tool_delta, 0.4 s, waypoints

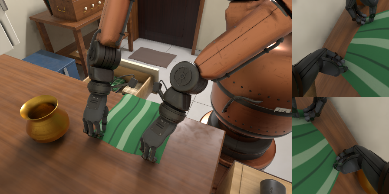R -132 444 345, 0 100 -1, -30 -1 -95, 11, tips 13 28 104, 18 51 105, 3 52 105, -10 52 102. L 13 444 278, -1 100 1, 69 0 72, 11, tips 14 -28 104, 17 -51 105, 3 -52 105, -10 -52 102. Camera 1319, 0 67 74, 100 1 0

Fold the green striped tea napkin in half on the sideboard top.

R499499502500500500501t498501500i500502500m500500500r500500500 L498495502500500500502t497501500i501497501m500500501r500500500
